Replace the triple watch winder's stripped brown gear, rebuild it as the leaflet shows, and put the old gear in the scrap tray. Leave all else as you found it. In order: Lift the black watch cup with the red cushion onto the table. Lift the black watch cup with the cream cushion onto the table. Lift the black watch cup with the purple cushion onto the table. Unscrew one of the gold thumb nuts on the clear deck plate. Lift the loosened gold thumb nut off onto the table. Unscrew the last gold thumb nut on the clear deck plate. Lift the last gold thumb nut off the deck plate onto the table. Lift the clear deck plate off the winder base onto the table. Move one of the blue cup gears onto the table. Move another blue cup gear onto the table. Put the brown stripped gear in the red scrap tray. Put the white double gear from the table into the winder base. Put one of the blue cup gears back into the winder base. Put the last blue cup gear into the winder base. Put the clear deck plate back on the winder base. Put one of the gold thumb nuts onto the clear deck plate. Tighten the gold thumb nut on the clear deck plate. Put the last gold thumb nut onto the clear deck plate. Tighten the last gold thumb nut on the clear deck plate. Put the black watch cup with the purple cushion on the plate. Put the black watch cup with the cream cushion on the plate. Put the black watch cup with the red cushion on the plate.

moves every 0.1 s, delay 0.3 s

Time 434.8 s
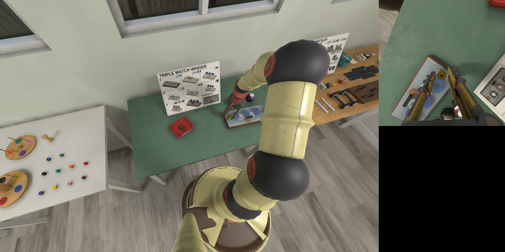C562 R573700375502600496416504555036e560553308

R500498499501443500500
R500498499500444500500
R500498499500444500500
R500499499500443500500
R500499499500443500500
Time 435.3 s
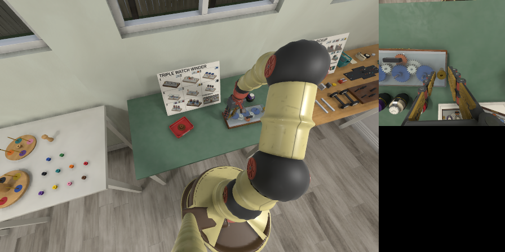C562 R572700376504600500408504460036e560553307

R500499499500443500500
R500498499501444500500
R500498499501444500500
R500498498500443500500
R500499498500443499500
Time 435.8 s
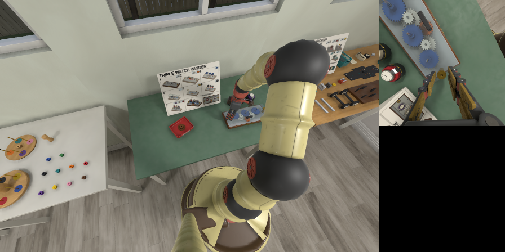C562 R570700376503600503483503402036e560554308

R500499499500445500500
R499498500500454500500
R499497500500466500500
R500498500501482500500
R500498499501493500500
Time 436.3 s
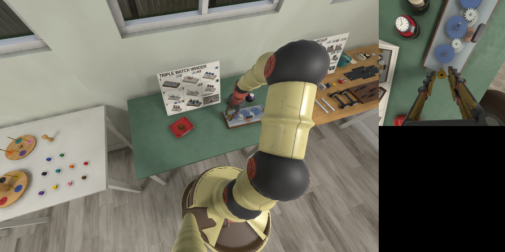C562 R570700375499600504571504430036e560553307

hold
hold
R500499499
R500499499500500500484
hold
hold
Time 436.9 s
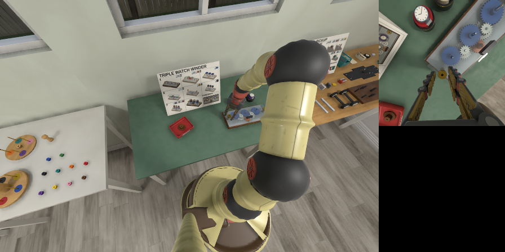C562 R569700375498600505585504448036e559553307

hold
hold
hold
hold
R500498499500500500494
R500498499500506500500
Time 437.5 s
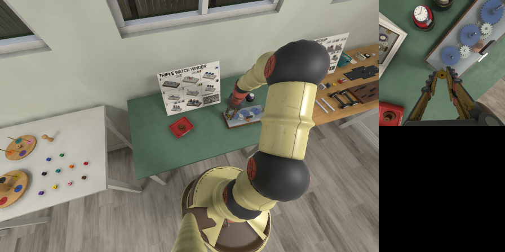C562 R569700374498600504585504448024e559553307

R499498499500517500500
R499498499500531500500
R499498499500544500500
R499498499500553500500
R500498499500557501500
R500498498500557501500
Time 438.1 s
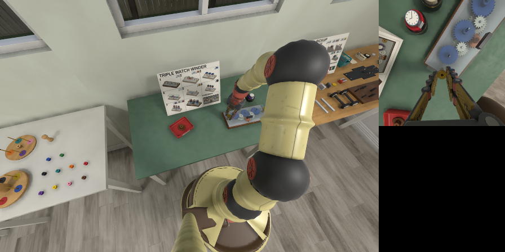C562 R569700375499600505572504431023e559553307

R500498498500557500500
R500498498500557500500
R499498497500557500500
R499499497500556500500
R499498497500556500500
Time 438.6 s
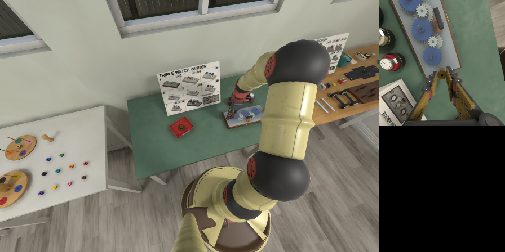C562 R570700376503600504485504401023e559553307

R499498497500557501500
R499498498500557501500
R499498498500557501500
R498499497499557501500
R498499497499557501500
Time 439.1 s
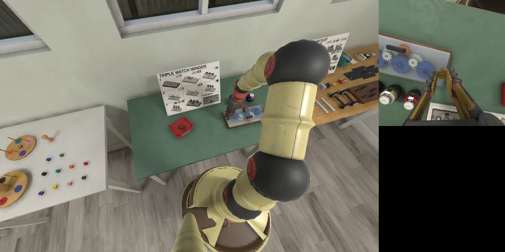C562 R572700376505600500410504457023e559553307

R498499498500557501500
R498499498500557501500
R498499498500557501500
R498499498500557501500
R498499499500556501500
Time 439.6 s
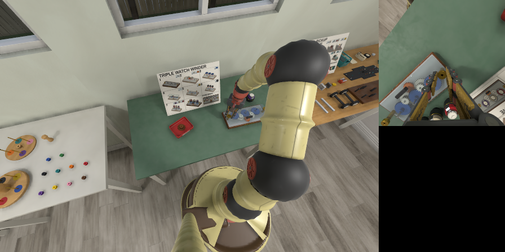C562 R573700375502600496415504552023e559553307

R498499499500556501500
R499499499500557500500
R499499499500557500500
R498499499500557500500
R498499499500557501500
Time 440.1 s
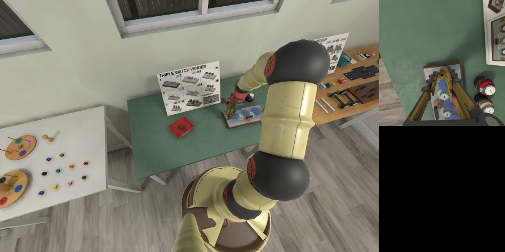C562 R572700374498600496496504600023e559553308

R499498500500557501500
R499498500500551500500
R499498500500540500500
R499498499500526500500
R499498499501512500500
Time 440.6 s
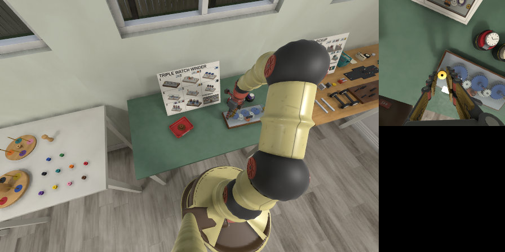C562 R571700373495600500581504558023e559553308

hold
hold
R499498499500500500514
R499498499500500500512
hold
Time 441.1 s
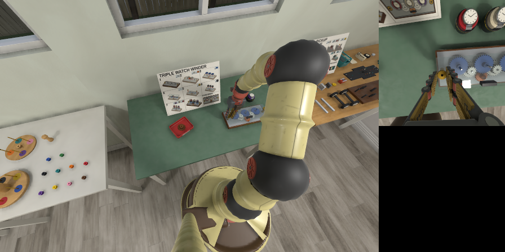C562 R570700373496600502598504521023e559553307

hold
R500499499
hold
R501499499500498500500
R501498499500489500500
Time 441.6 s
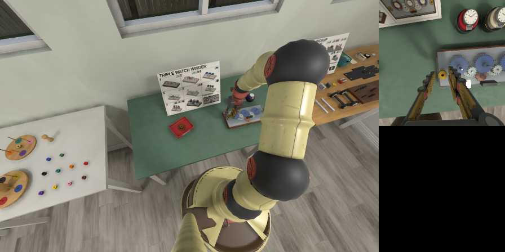C562 R570700373496600502598504521037e560553308

R500499499500477500500
R500499499500462500500
R500499499500451500500
R500498499500445500500
R500498499500443500500
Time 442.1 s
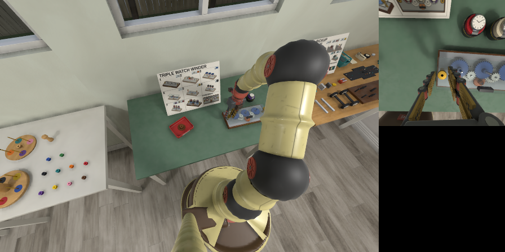C562 R570701373496600501591504541035e560553308

R500498499500443500500
R500498499500443500500
R500498499500443501500
R500498499500443501500
R500499499500444500500
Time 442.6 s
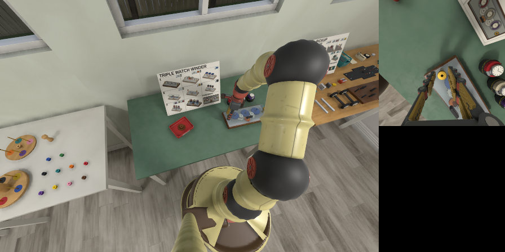C562 R572700373497600497519504598035e559553308

R500499499501444500500
R500499499500443500500
R500498499500443500500
R500498499500443500500
R500499499501443500500
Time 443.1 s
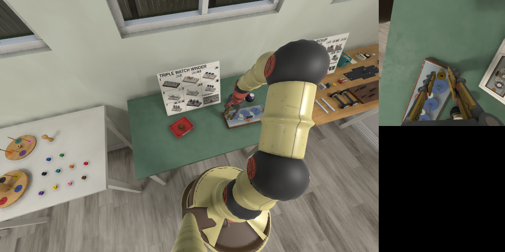C562 R573700375500600496429503570035e560553308

R500499498501443500500
R500499498500444500500
R500498499500444499500
R500498500500443499500
R500498499500443500500
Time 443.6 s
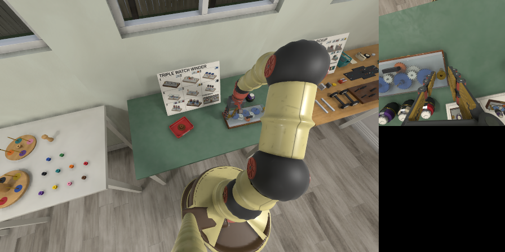C562 R572701376504600499402503479035e560553307

R500499499500443500500
R500499499500443500500
R500499499500443500500
R500498500500444500500
R500499499501444500500
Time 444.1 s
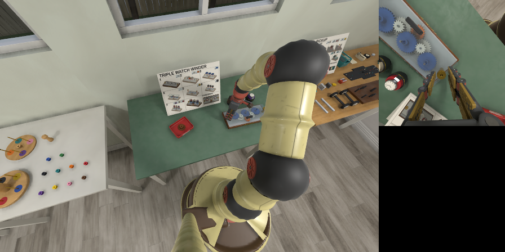C562 R571701376504600503464504407035e560553308

R500498499501443500500
R500498498500445500500
R501498499500454500500
R500499499500466500500
R500498499500481500500
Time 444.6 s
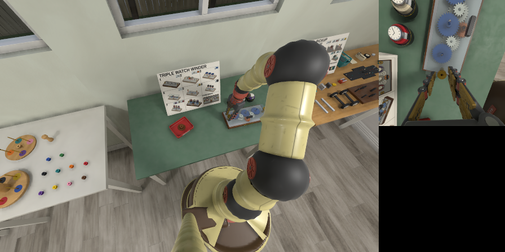C562 R570701375500600505558504418035e560553308

hold
hold
hold
R500499499500501500484
hold
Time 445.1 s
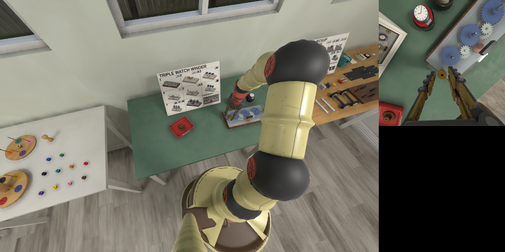C562 R570700374498600504586504448035e560553308

R500498499
hold
hold
hold
hold
hold
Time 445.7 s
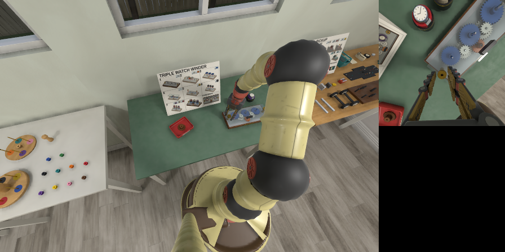C562 R570700374498600504585504448030e560553308

hold
R500498499500500500494
hold
hold
hold
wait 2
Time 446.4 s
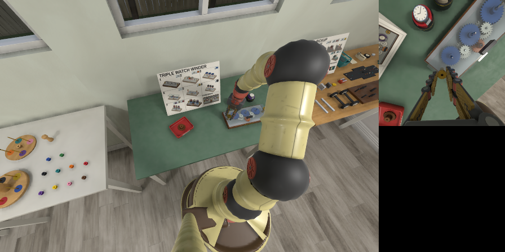C562 R570700374498600504585504448024e560553308

hold
R500498499501501500500
R500498499500510500500
R501498499500523500500
R501499499500538500500
R501499499500550500500
R500499498500556500500
R500499498500557500500
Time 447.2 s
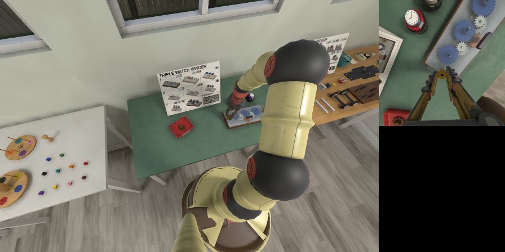C562 R570700375499600504573504432024e560553307

R500499498500556500500
R500499498500556500500
R500499498500557500500
R499499498500557501500
R499499498500557501500
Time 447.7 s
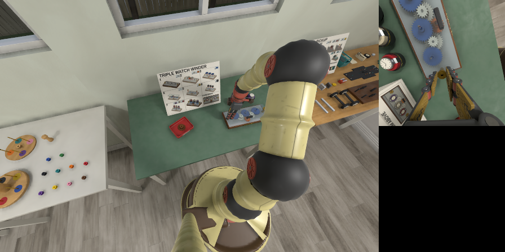C562 R570700376503600504486504401024e560553307

R499499498500557500500
R499499497499557500500
R498499497500557501500
R498499498500557501500
R498499498500557501500
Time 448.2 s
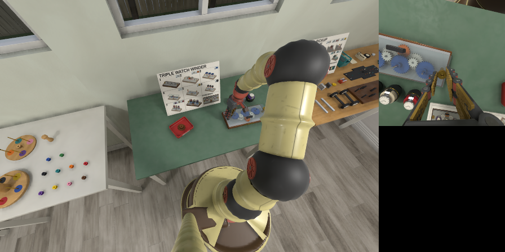C562 R572700376505600500410504457024e559553307

R498499498499557501500
R498499498500557501500
R497499499500557501500
R497499499500556501500
R497499499500556501500
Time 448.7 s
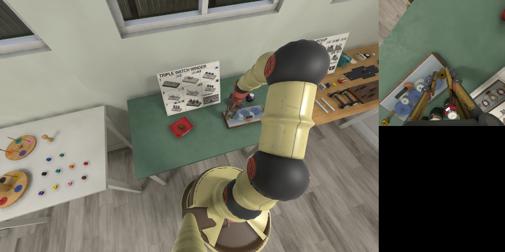C562 R573700375502600496415504552023e559553308

R498499499500557501500
R498499499500557500500
R498499499500557500500
R498499499500557500500
R498499500501557501500
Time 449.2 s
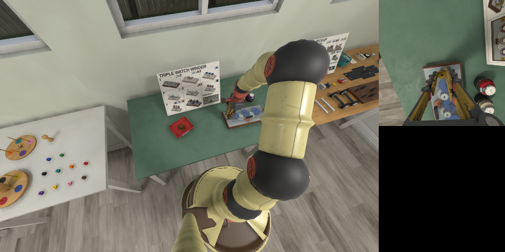C562 R572700374497600496496504600023e559553308

R498499500501557500500
R499499500500555500500
R499499500500546500500
R500499499501534501500
R500499499501519500500
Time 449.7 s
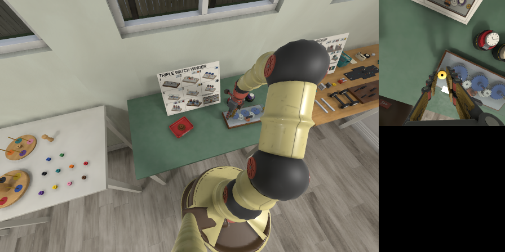C562 R571701373496600500581504558023e559553308

hold
hold
hold
R500499499500500500514
R500499499500500500512
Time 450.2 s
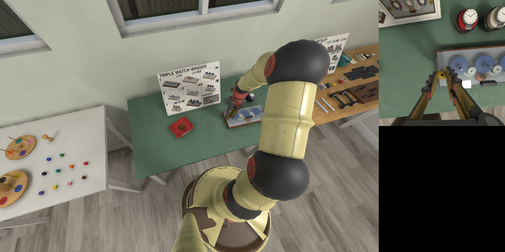C562 R570701373496600502598504521023e560553308

hold
hold
hold
hold
R500498499500494500500
R500499500500483500500
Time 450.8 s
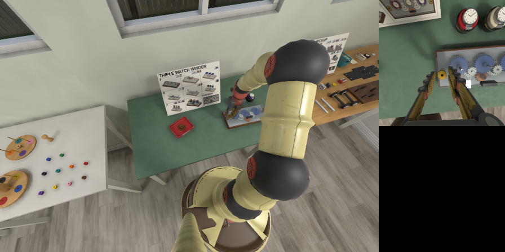C562 R570701373496600502598504521036e560553308

R500499500500469500500
R500498500500456500500
R500497499500447500500
R500498499500444500500
R500499498500443500500
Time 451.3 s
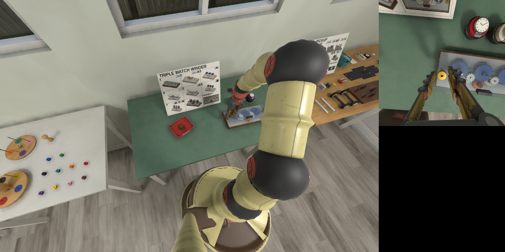C562 R571701373496600500587504549035e560554308

R500499499500443500500
R500498499500443500500
R500498499500443500500
R500498498500444500500
R500499498500444500500
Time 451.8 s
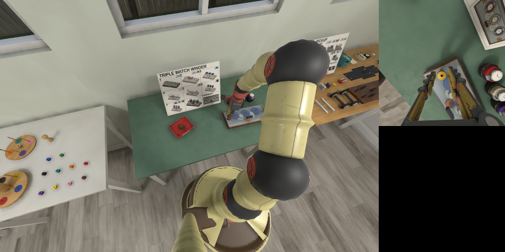C562 R572701374497600497509504600035e560554308

R500499499500443500500
R500499499500443500500
R500498499500443500500
R500498499500443500500
R500498499500443500500
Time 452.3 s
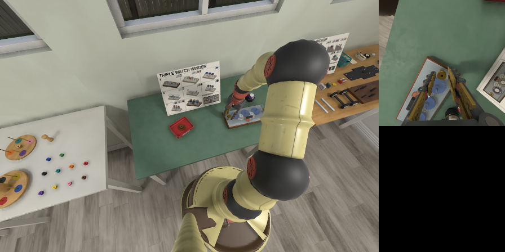C562 R573701375501600496422504562035e560553308

R500498499500444500500
R500499499500444500500
R500499499500443500500
R500499499500443500500
R500498499501443500500
